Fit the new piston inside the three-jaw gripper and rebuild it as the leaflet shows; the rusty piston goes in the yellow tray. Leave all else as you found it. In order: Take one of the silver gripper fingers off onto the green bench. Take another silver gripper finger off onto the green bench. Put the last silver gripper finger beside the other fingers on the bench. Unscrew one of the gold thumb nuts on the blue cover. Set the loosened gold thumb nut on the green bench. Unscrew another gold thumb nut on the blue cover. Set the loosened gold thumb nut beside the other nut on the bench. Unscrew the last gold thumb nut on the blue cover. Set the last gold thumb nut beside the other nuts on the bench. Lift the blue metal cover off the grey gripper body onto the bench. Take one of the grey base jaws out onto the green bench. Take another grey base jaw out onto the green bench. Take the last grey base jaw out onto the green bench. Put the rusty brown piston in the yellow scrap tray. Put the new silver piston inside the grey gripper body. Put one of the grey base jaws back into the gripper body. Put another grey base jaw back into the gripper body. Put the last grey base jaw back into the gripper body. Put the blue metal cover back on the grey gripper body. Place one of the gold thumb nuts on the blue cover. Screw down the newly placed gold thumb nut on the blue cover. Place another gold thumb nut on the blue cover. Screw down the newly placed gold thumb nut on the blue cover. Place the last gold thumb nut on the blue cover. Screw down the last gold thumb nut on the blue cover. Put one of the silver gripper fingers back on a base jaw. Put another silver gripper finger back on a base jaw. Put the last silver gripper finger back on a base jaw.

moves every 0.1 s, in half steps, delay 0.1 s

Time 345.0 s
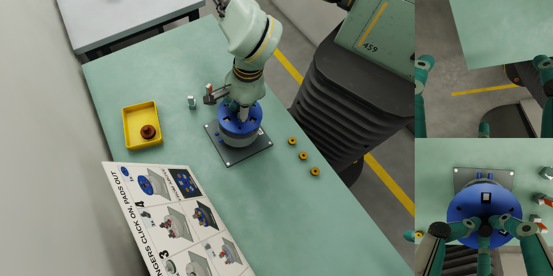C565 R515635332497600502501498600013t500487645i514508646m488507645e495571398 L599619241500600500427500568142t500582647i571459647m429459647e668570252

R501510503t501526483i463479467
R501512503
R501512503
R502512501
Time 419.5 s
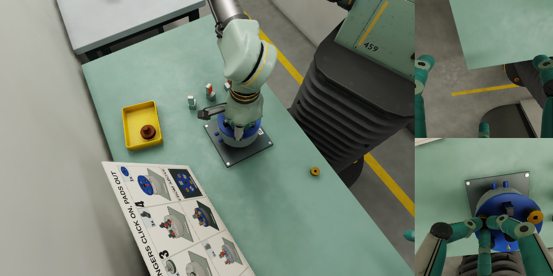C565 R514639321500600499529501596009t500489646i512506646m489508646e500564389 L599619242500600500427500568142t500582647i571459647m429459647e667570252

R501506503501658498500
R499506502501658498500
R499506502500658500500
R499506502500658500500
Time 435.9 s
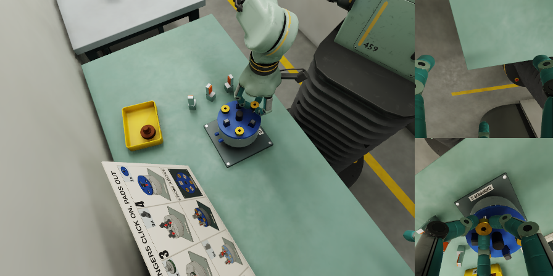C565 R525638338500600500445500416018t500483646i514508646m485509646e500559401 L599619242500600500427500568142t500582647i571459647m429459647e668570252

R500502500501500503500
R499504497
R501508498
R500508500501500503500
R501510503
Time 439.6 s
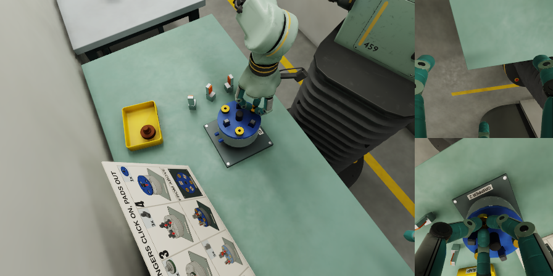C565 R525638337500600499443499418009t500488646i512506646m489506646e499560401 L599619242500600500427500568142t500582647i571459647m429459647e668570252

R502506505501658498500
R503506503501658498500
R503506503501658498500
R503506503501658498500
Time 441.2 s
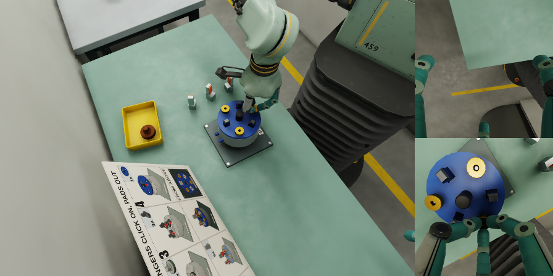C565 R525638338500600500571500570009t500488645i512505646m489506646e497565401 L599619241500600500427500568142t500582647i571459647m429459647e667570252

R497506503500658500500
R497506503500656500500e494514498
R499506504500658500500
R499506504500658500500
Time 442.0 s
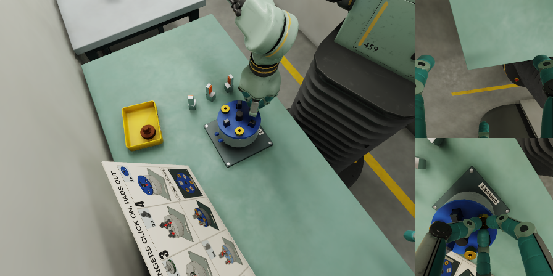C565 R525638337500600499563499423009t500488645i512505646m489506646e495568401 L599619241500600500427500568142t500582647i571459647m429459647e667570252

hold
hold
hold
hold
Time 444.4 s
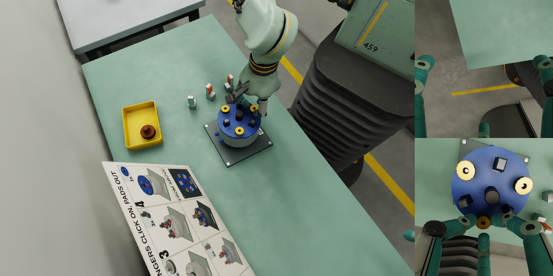C565 R525638338500600500462500593025t500480647i518510647m482510647e498562401 L599619242500600500427500568142t500582647i571459647m429459647e668570252

R502498501500354500500
R502498501500354500500e504492495
R501498503500354500500
R501498503500354500500
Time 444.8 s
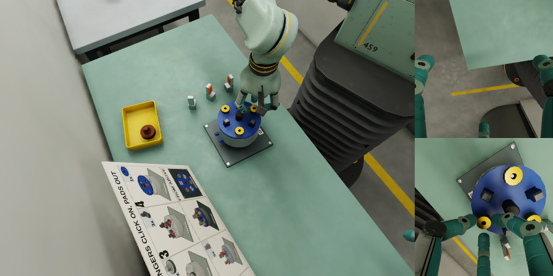C565 R525638338500600500412500548025t500480647i518510647m482510647e498562401 L599619242500600500427500568142t500582647i571459647m429459647e668570252

R501498503500352500500
R499498502500352500500
R499498502500352500500
R499498502500354500500t500505500i496498500m504498500
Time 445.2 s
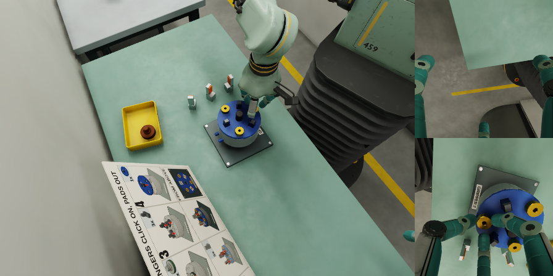C565 R525638338500600500404500471025t500480647i518510647m482510647e499561401 L599619242500600500427500568142t500582647i571459647m429459647e668570252

R501498503500354500500t500506500m505497500e503494497
R501498503500358500500t500506500i495497500
R501502503500382500500t500504500i495497500m505497500
R501508503500422500500t500504498i496498498m504497498
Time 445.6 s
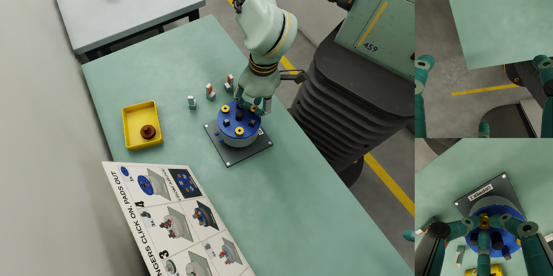C565 R525638338500600500453500412016t500485647i514508647m486508647e499560401 L599619242500600500427500568142t500582647i571459647m429459647e668570252

R501508503500496500500t500501500i498499500m502499500
R501508503500566500500
R500506504500618500500i500499500m501500500
R500506504501644498500t500504498i494496497m506496497e498508495
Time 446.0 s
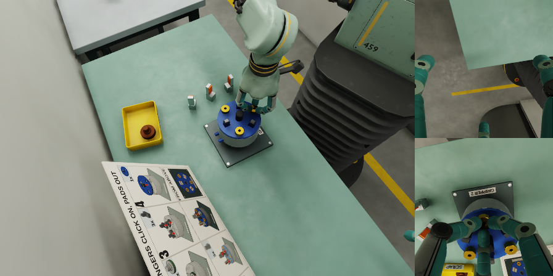C565 R525638338500600500471499404010t500488646i512507647m488507647e499561401 L599619242500600500427500568142t500582647i571459647m429459647e668570252

R500508504501654498500t500508496i490494494m511494494
R501506503501656498500t500508496i488493494m511493494
R501506503500658500500t500509496i487493493m512492493
R501506503500658500500
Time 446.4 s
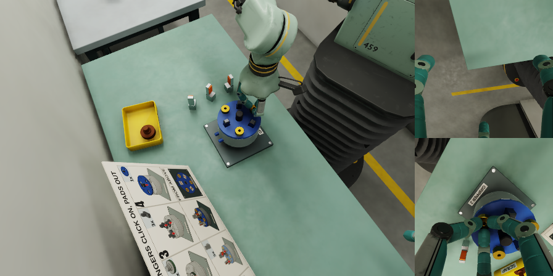C565 R525638338500600500413500451009t500489646i512507646m489507646e499561401 L599619242500600500427500568142t500582647i571459647m429459647e667570252

R501506503500658500500
R501506503500658500500e495510496
R501506503500658500500
R501506503500658500500
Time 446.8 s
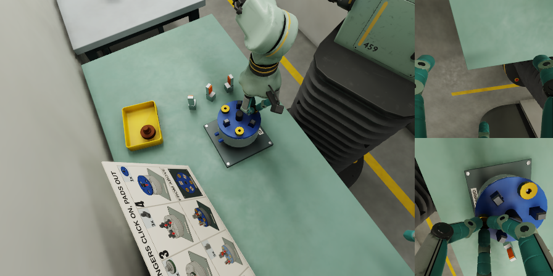C565 R525638338500600500405500532009t500489646i512507646m489507646e498562401 L599619242500600500427500568142t500582647i571459647m429459647e667570252

R499506502500658500500
R499506502500658500500e495510496
R499506502500658500500
R499506504500658500500
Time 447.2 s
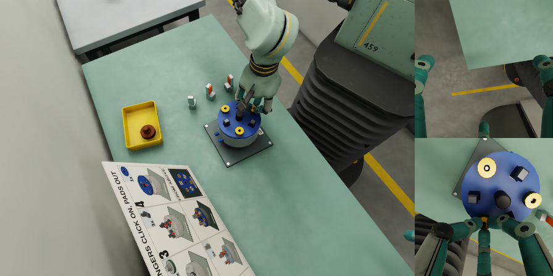C565 R525639338500600500470500595009t500489646i512507646m489507646e498564401 L599619242500600500427500568142t500582647i571459647m429459647e667570252

R499506504500658500500
R499506504500658500500
R499506504500658500500e495514496
R499506504500658500500
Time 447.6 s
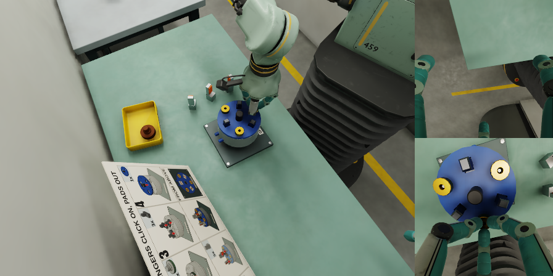C565 R525639338500600500541500591009t500489646i512507646m489507646e497565401 L599619241500600500427500568142t500582647i571459647m429459647e667570252

R499506504500658500500
R499506504500658500500t500508496i488494494m511493494
R499506504500658500500e493514497
R499506504501658498500
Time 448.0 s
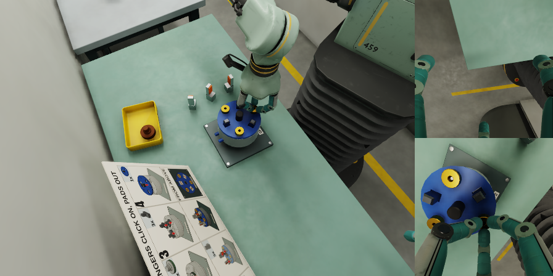C565 R525639337500600500595501531009t500489646i512507646m489507646e496566401 L599619241500600500427500568142t500582647i571459647m429459647e667570252

R499506504501658498500
R500506504500658500500
R500506504500658500500e494516498
R500506504500650500500
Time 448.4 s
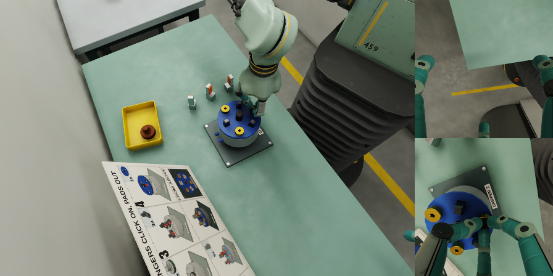C565 R525639337500600500587500450009t500489646i512507646m489507646e495568401 L599619241500600500427500568142t500582647i571459647m429459647e667570252

R500506504500612500500
hold
hold
hold
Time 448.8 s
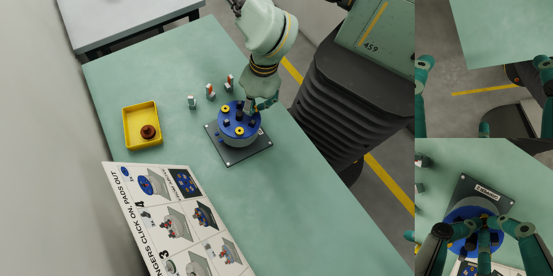C565 R525639337500600500539500408009t500489646i512507646m489507646e495570401 L599619242500600500427500568142t500582647i571459647m429459647e667570252

Rt500507496i489494494
hold
R500506504500500500500m510494494
R500502504500488500500t500503498i493497496m506496496
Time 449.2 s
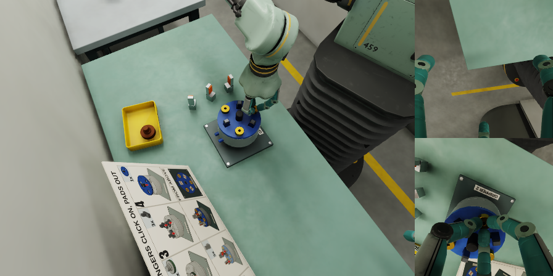C565 R525639337500600500535500406009t500489646i512506646m489507646e495570401 L599619241500600500427500568142t500582647i571459647m429459647e667570252

R500496504500468500500t500496500i500501499m499500499
R500496504500432500500t500492501i505503500m494503500
R500496504500398500500t500491502i506503501m494504501
R500496504500372500500t500494501i506503501m494504501
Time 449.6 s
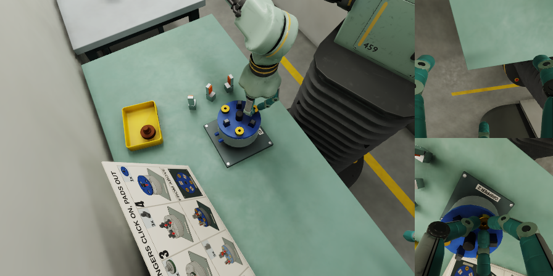C565 R525639338500600500554500416016t500484646i514508646m486507646e495570401 L599619241500600500427500568142t500582647i571459647m429459647e667570252

R501496503500360500500i503502501e506486496
R501496503500354500500m499501500
R502496501500352500500
R501498503500352500500
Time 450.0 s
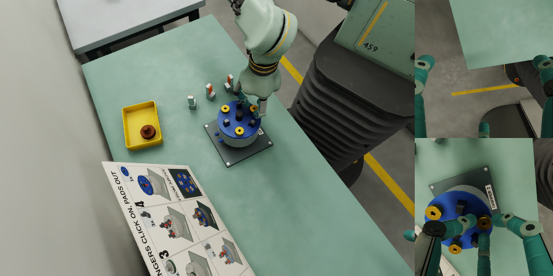C565 R525638338500600500597500475025t500480647i518510647m482510647e496568401 L599619242500600500427500568142t500582647i571459647m429459647e668570252

R501498503500352500500
R499498502499352502500
R499498502499352502500e506488496
R501498503499352502500
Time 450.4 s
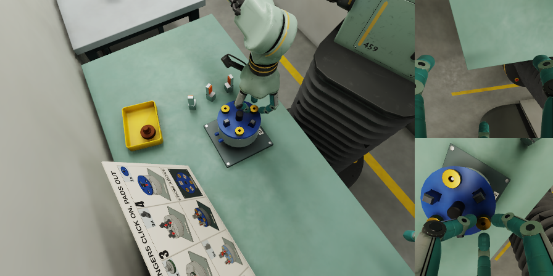C565 R525638338500600500586500551025t500480647i518511647m482511647e496566401 L599619242500600500427500568142t500582647i571459647m429459647e668570252

R501498503500354500500
R502498501500354500500
R502498501500354500500
R502498501500352500500
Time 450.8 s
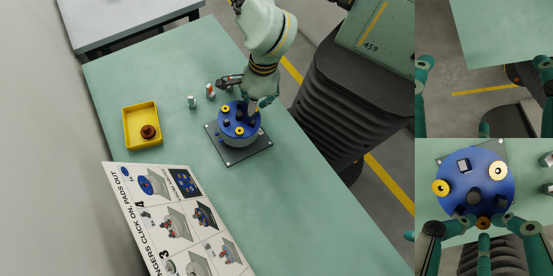C565 R525638338500600500524500597025t500480647i518511647m482511647e497565401 L599619242500600500427500568142t500582647i571459647m429459647e668570252

R501498503500352500500e506490496
R501498503500352500500
R501498503500352500500
R501496503500352500500
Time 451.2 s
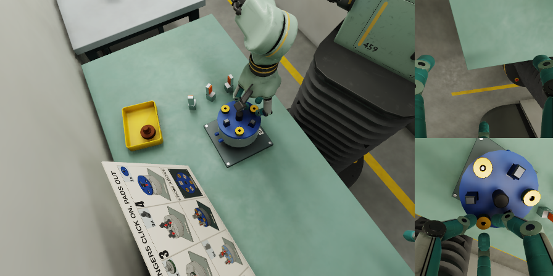C565 R525638338500600500447500585025t500480647i518511647m482511647e498563401 L599619242500600500427500568142t500582647i571459647m429459647e668570252

R501496503500352500500
R499498502500352500500
R501498503500352500500e503494497
R501498503500352500500
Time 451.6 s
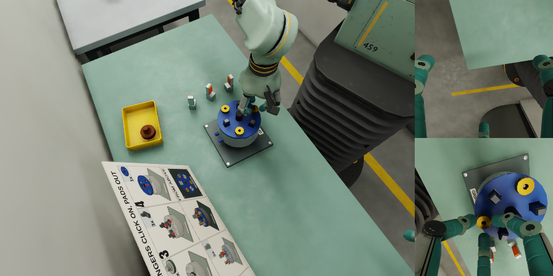C565 R525638338500600500402500522025t500480647i518511647m482511647e498562401 L599619242500600500427500568142t500582647i571459647m429459647e668570252

R501498503500352500500
R501498503500352500500
R499498502500354500500t500505500i496497500m504498500
R499498502500354500500i495497500m504497500e503494497
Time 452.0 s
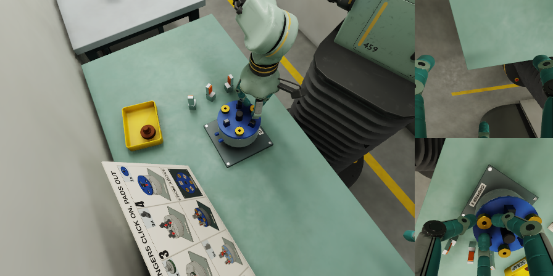C565 R525638338500600500416500445025t500480647i518510647m482511647e498562401 L599619242500600500427500568142t500582647i571459647m429459647e667570252

R501498503500358500500t500506500i495497500m504497500
R501502503500382500500t500504500i495497500m505497500
R501508503500420500500t500504499i495497498m504498498
R501508503500494500500t500502500i498499500m503499500
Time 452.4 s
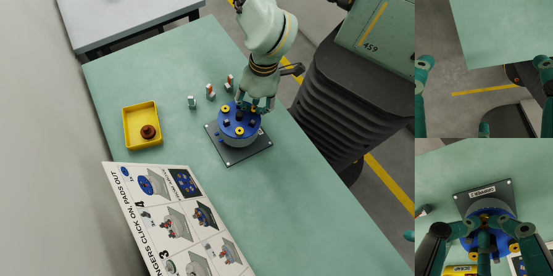C565 R525638338500600500473500404013t500486647i512508647m487507647e499561401 L599619242500600500427500568142t500582647i571459647m429459647e667570252

R501508503500566500500
R500506504501618498500t500501500i499498500m501500500
R500508504501644498500t500505498i493496497m505496497e496508494
R500508504501654498500t500508496i489494494m509494494
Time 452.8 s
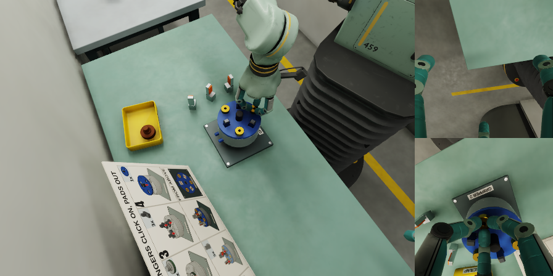C565 R525639338500600499439500421010t500488646i512507647m489507646e498562401 L599619242500600500427500568142t500582647i571459647m429459647e667570252

R500508504500656500500t500506497i491495495m507495496
R500508504500658500500t500505498i492496496m506495497
R500506504500658500500i491495496m508495496
R500506504501658498500t500507497i490494495m509494495
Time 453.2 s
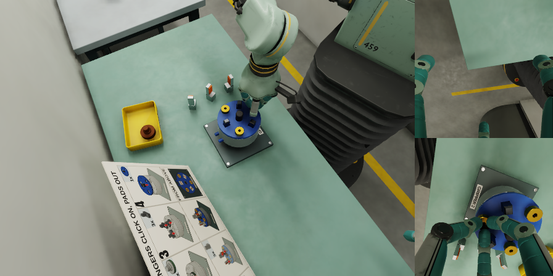C565 R525639338500600499400500492009t500489646i511507647m489507646e498562401 L599619242500600500427500568142t500582647i571459647m429459647e667570252

R500506504501658498500e495512496
R500508504501658498500t500506497i491495495m508494496
R500508504500658500500t500505498i492495496m507495497
R500508504500658500500i492496496m506495497
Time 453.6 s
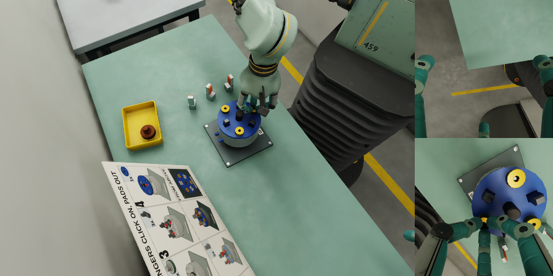C565 R525639338500600499420500560009t500489646i511506647m489507646e498563401 L599619242500600500427500568142t500582647i571459647m429459647e667570252

R501508503500658500500i493496497e496512494
R501508503501658498500t500504498i494497497m505496497e496512494
R501508503501658498500t500503499m504497498
R501508503501658498500i495498498m503497498
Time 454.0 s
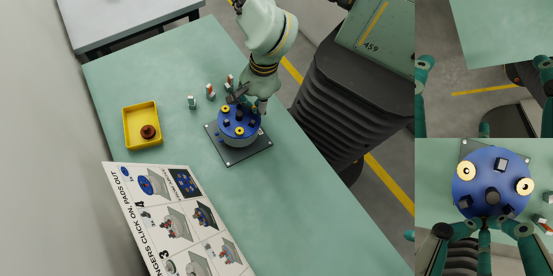C565 R525639338500600499491501600009t500489646i512506647m489507646e497564401 L599619242500600500427500568142t500582647i571459647m429459647e667570252

R501508503501658498500t500502499
R501508503500658500500
R501506503500658500500
R499506502500658500500t500503498i494497497m505496497e495514496
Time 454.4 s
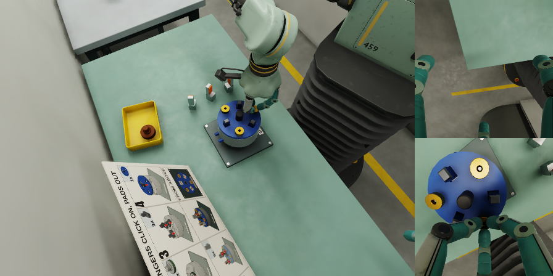C565 R525639338499600499575501566009t500489646i511506647m489507646e496567401 L599619242500600500427500568142t500582647i571459647m429459647e667570252

R499506502501658498500t500505497i492496496m507495496
R499506502501658498500t500506497i491495495m508494495
R499506504501658498500t500509496i488493494m511493494
R499506504500658500500i487493493m512492493
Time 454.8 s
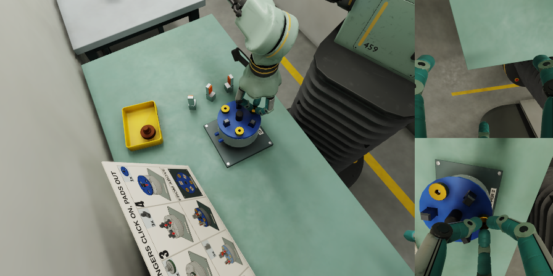C565 R525639338500600500600500499009t500488646i511506646m489507646e496568401 L599619242500600500427500568142t500582647i571459647m429459647e667570252

R499506504500658500500e493518497
R499506504500658500500t500509496
R499506504500650500500
R499506504500612500500
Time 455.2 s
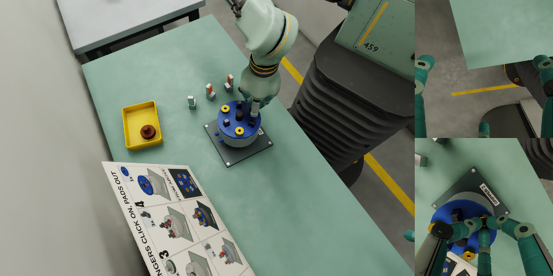C565 R525639338500600500559500419009t500489646i511506646m489507646e495571401 L599619241500600500427500568142t500582647i571459647m429459647e667570252

hold
Rm511492494
Rt500508496i488493494m510493494
hold
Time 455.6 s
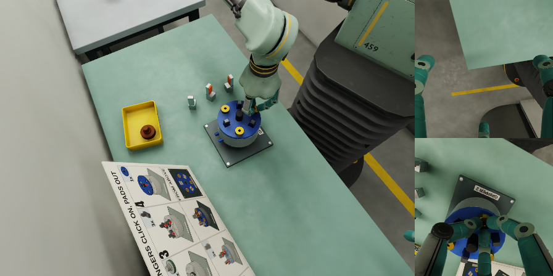C565 R525639338500600500535500406009t500489646i511507646m489507646e494572401 L599619241500600500427500568142t500582647i571459647m429459647e667570252

Rt500507497i489494495m509493495
R499506504500500500500i490494495m509494495
R499502504500488500500t500503498i494496496m505496496
R499498504500468500500t500496500i501500499m499500499
R499496504500432500500t500491500i506503500m494502500
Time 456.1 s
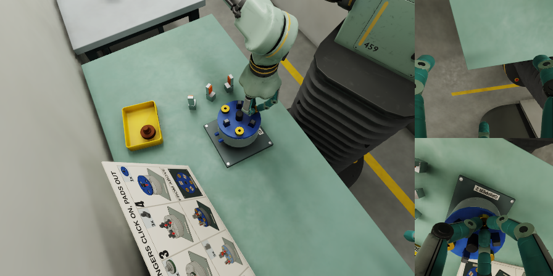C565 R525639338500600500536500407009t500489646i511507647m489507646e494572401 L599619241500600500427500568142t500582647i571459647m429459647e667570252

R499496504500398500500t500490501i507503501m493503501e507484498
R500496504500372500500i506503501
R503496503500360500500t500498500i503502500
R504496501500354500500i501501500m499500500
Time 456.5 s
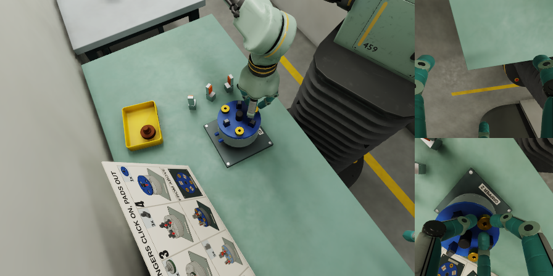C565 R524639338500600500573500431024t500480647i517509647m483510647e495570401 L598619242500600500427500568142t500582647i571459647m429459647e667570252

R502496501499352502500
R499498502499352502500
R501498503500352500500
R501498503500352500500e505486498
